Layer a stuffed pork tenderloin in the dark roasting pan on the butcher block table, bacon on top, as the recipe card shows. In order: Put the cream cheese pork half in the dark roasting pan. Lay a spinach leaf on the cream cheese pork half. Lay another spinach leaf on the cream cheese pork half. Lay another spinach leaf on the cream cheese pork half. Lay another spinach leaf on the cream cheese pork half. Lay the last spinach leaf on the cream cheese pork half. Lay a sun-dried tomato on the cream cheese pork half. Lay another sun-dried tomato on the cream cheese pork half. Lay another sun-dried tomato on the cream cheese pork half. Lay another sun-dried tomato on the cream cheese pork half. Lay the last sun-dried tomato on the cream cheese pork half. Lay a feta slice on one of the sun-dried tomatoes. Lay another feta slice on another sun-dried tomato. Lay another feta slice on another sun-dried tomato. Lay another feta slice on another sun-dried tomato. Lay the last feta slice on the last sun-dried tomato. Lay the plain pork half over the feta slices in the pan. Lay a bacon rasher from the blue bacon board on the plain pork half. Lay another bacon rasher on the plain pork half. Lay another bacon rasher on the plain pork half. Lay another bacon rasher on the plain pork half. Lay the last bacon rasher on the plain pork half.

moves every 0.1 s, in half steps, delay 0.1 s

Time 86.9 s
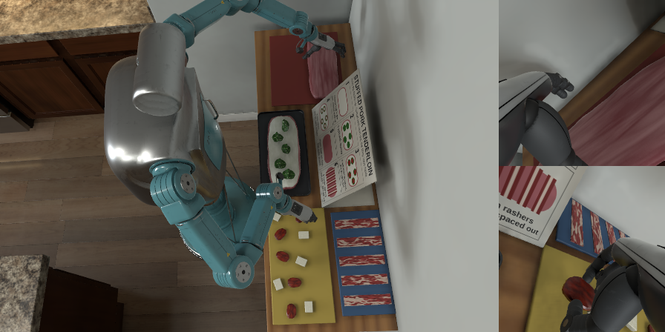C567 R509866347500600500591500459016t517525607i518567607m506544564e457803291 L539859514500600500400500499096t515532611i521375612m504375613e456771514

R495486548500490500500
R491480574500488500500
R489476590500484500500e529522554
R488476602500482500500e535522567
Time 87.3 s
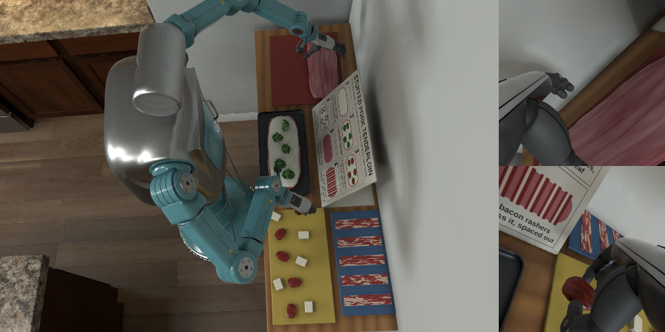C567 R507863358500600500594500466016t517525607i518567607m506545563e461807299 L539859514500600500400500499096t515532611i521375612m504375613e456771514

R488480608500480500500e533524577
R486488612500480500500e529524584
R486494614500480500500e525520588
R486496614500480500500e521514590
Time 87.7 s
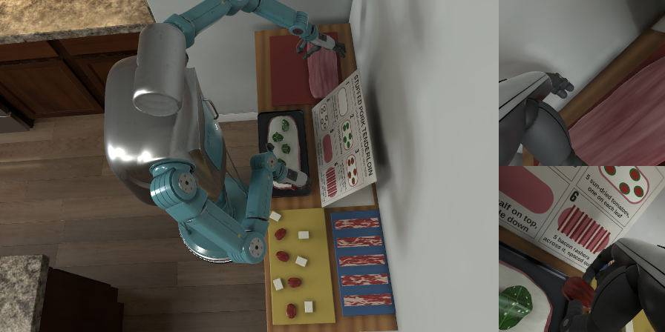C567 R505859381500600500598500480016t517525607i518567607m506545563e468812316 L539859514500600500400500499096t515532611i521375612m504375613e456771514

R488498614500480500500e517510590
R488500614500480500500e513506592
R488502614502480500500e509502592
R486500614502480500500e507496590
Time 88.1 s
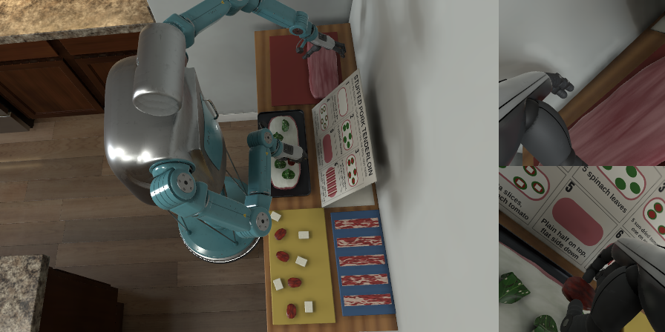C567 R502859402500600499600500493016t517525607i518567607m506545563e470813331 L539859514500600500400500499096t515532611i521375612m504375613e456771514

R486500614502480500500e503490592
R488498614502480498500e507478592
R488502608502480498500e509470588
R491518588500484500500t501505497i501495499e497478574
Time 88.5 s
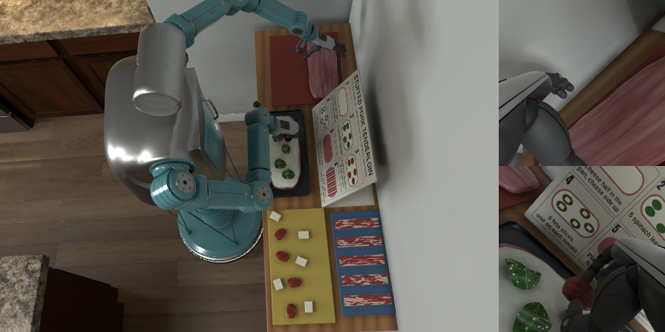C567 R500859430501600500600500509016t517525607i518567607m506545563e472809356 L539859514500600500400500499096t515532611i521375612m504375613e456771514

R493536564500490500500e483490558
R495546534502494500500
R500544510
R502534498
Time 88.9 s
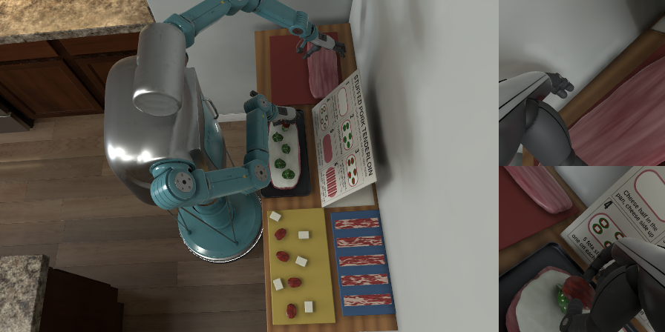C567 R498867442500600499599500516016t518525607i518567608m506545563e468808365 L539859514500600500400500499096t515532611i521375612m504375613e456771514

R502522498
R500512498
hold
hold
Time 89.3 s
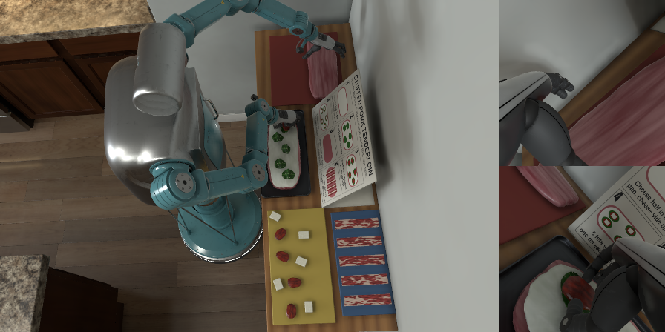C567 R499871441501600500599499516016t518525607i518567608m506545563e467809365 L539859514500600500400500499096t515532611i521375612m504375613e456771514

hold
hold
Rt500504498i500496499
Rt500501500i500498500
Rt500499500i500501500
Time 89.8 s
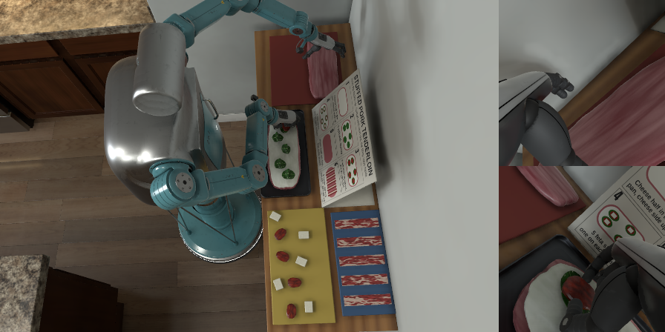C567 R499871441500600500599500516016t518525607i518567608m506545563e467809365 L539859514500600500400500499096t515532611i521375612m504375613e456771514

Rt500498500i500501500
Rt500498500i500502500
Rt500497500i500503500
Rt499495500i499506500m500500502
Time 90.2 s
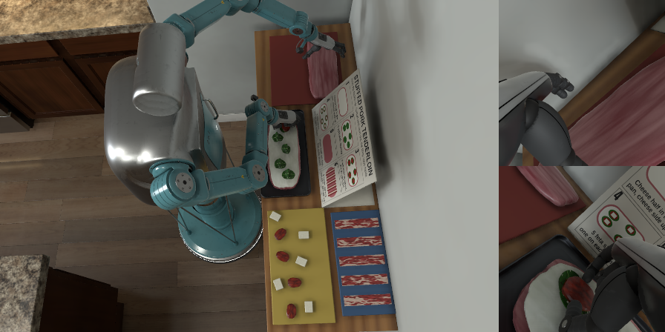C567 R499871441500600500599500516020t518523607i517570608m506545563e467809365 L539859514500600500400500499096t515532611i521375612m504375613e456771514

Rm500499506
hold
Rt499499500m500500506
Rm500500506
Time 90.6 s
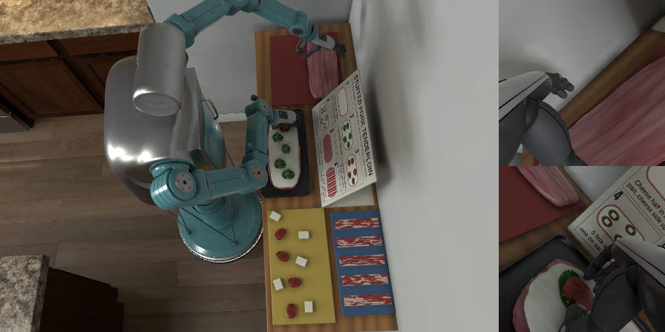C567 R499871441500600500599500516026t517519607i517575608m506544569e467809365 L539859514500600500400500499096t515532611i521375612m504375613e456771514

hold
R498496502m500500503
R498478502
R500458496500502500500
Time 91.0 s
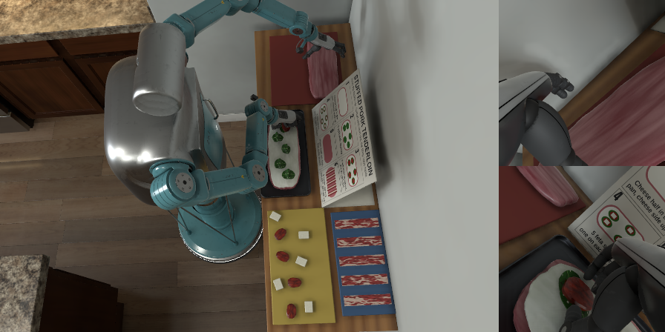C567 R498869441501600500599499516026t516518607i517575608m506544574e468808365 L539859514500600500400500499096t515532611i521375612m504375613e456771514

R498454468500506500500
R495460438500512500500e523504444
R493478410498520500500
R494492392498524500500
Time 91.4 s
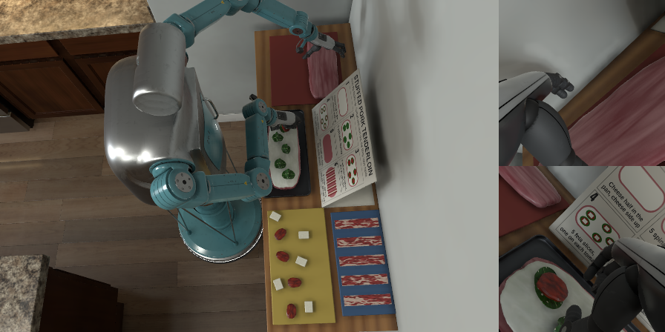C567 R497861430501600500600499508026t516518607i517575608m506544574e472810354 L539859514500600500400500499096t515532611i521375612m504375613e456771514

R492502386500526502500
R492502386500526502500e493514412
R494502386498526500500e493508414
R492502386498526500500e487506414
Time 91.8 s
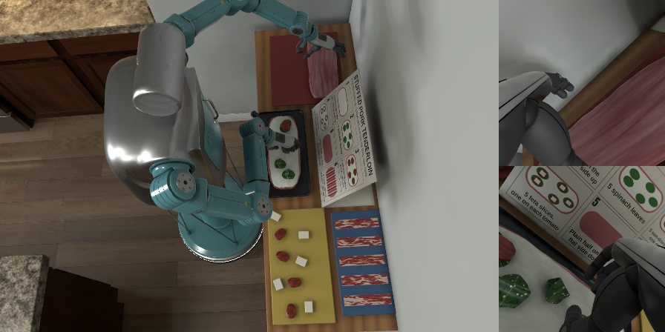C567 R496860406500600501599500489026t516518607i517575608m506544574e470813335 L539859514500600500400500499096t515532611i521375612m504375613e456771514

R492500386498528500500e481504412
R490500384498528500500e477498412
R492500386498526500500e475492412
R492502386500526500500e471488412
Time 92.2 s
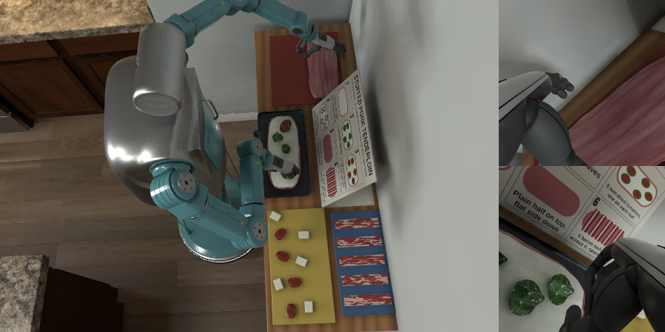C567 R494860382501600500596499470026t516518607i517575608m506544574e466813316 L539859514500600500400500499096t515532611i521375612m504375613e456771514

R492504386500526500500e467482411
R492506386498526500500e465476413
R492506386498526502500e463468417
R492508388498526502500e463464421
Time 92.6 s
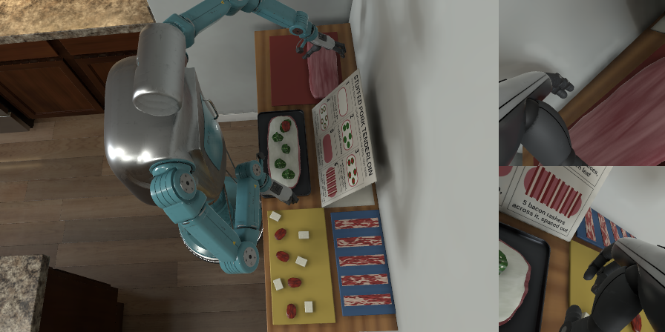C567 R492861357500600500588500453026t516518607i517575608m506544574e458807297 L539859514500600500400500499096t515532611i521375612m504375613e456771514

R494508396500524500500e465460427
R493506406500522500500
R495506422500518500500
R495506442498512500500
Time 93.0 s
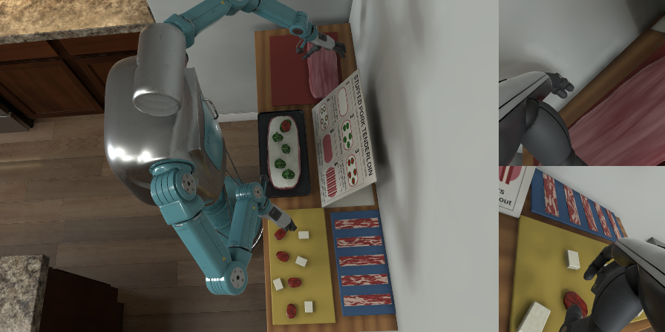C567 R490863337500600501579500439026t516518607i517575608m506544574e451799283 L539859514500600500400500499096t515532611i521375612m504375613e456771514

R496504468498506500500
hold
hold
hold
R500518500
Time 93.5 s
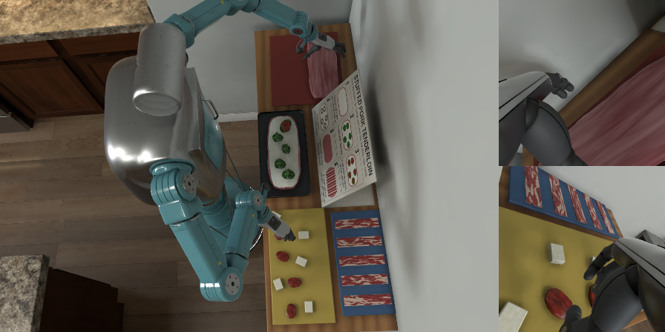C567 R490863333500600500578500437026t516518607i517575608m506544574e449797281 L539859514500600500400500499096t515532611i521375612m504375613e456771514

R500538500500498500500
R500550500
R500550500500498500500
R500540500500498500500
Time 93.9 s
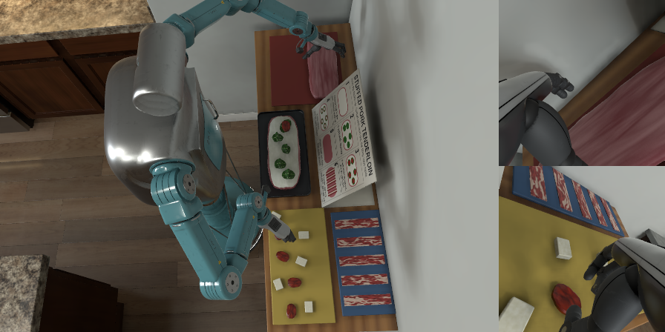C567 R490871333500600500578500438026t516518607i517575608m506544574e448801283 L539859514500600500400500499096t515532611i521375612m504375613e456771514

R500526500
R500512500
hold
Ri500501500
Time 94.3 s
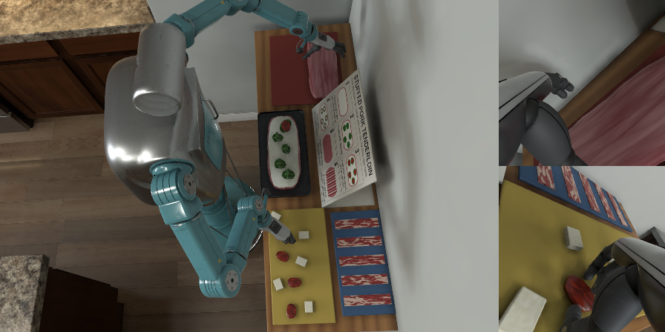C567 R490876333500600500579500438026t516518607i517575608m506544574e448802284 L539859514500600500400500499096t515532611i521375612m504375613e456771514

hold
Rt500503500i500497500
Rt500505500i500495500
Ri500495500
Ri501495500
Ri501495500
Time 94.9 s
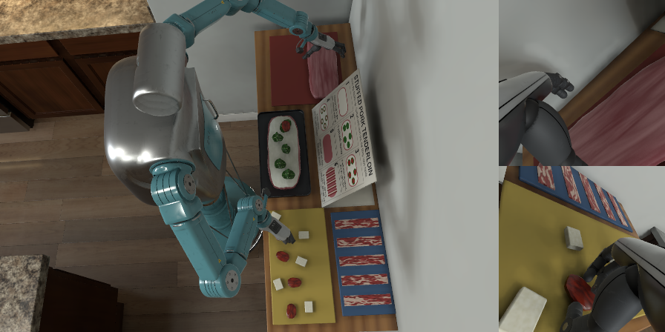C567 R490876333500600500579500439019t516523607i517570608m506544574e448802284 L539859514500600500400500499096t515532611i521375612m504375613e456771514

Rt500499500i500497500
Rt500500499i500499499
Rt500503498i500498498m500500497
Rt501506498i501496498
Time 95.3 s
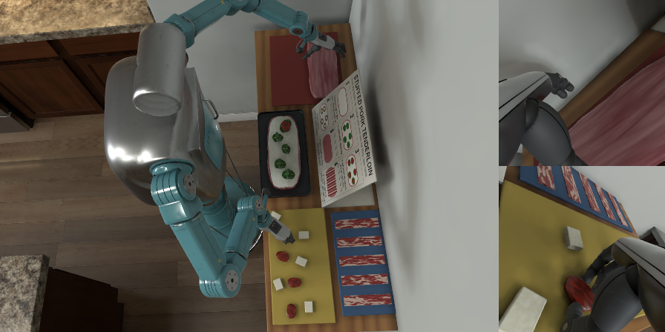C567 R490876333500600500579500439018t516523606i517568607m506544573e448802284 L539859514500600500400500499096t515532611i521375612m504375613e456771514

Rm500500497
Rt501505499i501494499m500500497
Rm500500497
Rm500500497
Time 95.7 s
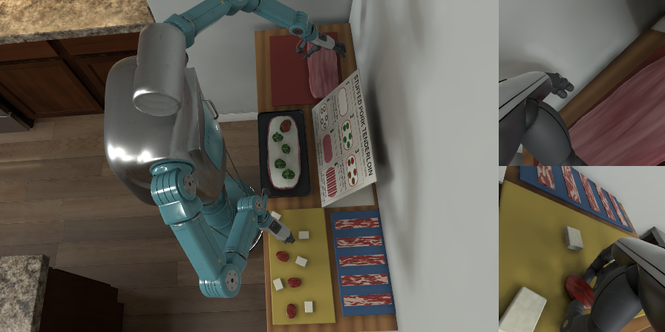C567 R490876333500600500579500439016t517525606i517567608m506544569e448802284 L539859514500600500400500499096t515532611i521375612m504375613e456771514

R500492500t500505498i501494498m500500497e506492498
R500484500e508490496
R500474500m500500497
R500468500
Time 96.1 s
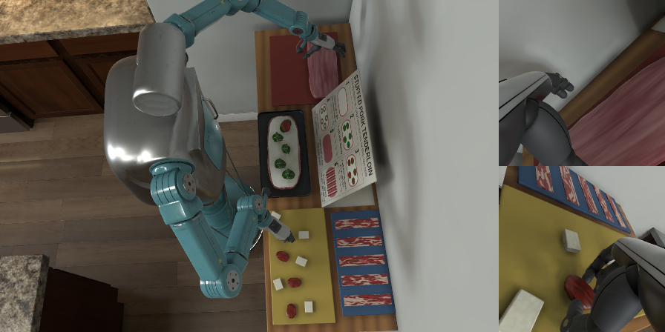C567 R490873333500600500579500438016t517525606i518567608m506544566e449800283 L539860514500600500400500499096t515532611i521375612m504375613e456771514

R500462500
R500466500m500501498
R500478500
hold
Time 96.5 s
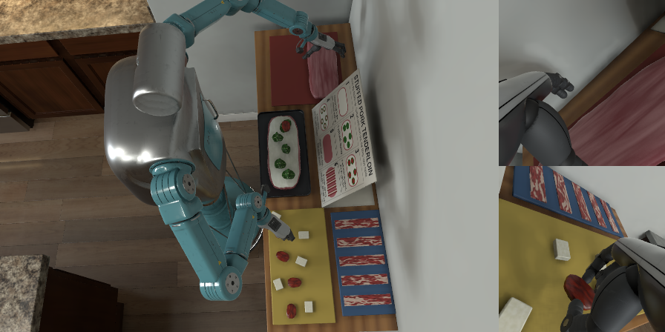C567 R490866333500600500579500438016t517525606i518567608m506545563e449798282 L539859514500600500400500499096t515532611i521375612m504375613e456771514

hold
hold
R500492524500494500500
R499484550500490500500
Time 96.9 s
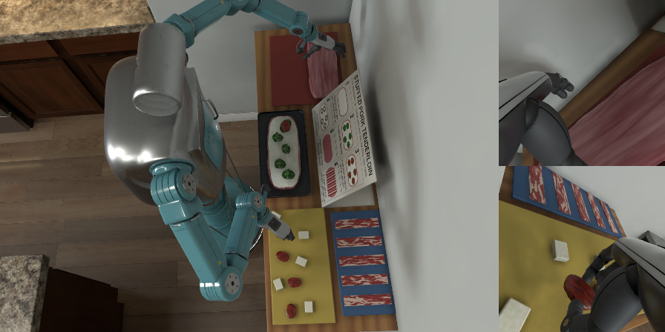C567 R490865335500600500580500440016t517525606i518567608m506545563e449799282 L539859514500600500400500499096t515532611i521375612m504375613e456771514

R499480574500486500500
R499478592500480500500e533536555
R498478604500478500500e541538569
R500480610500478500500e541538579
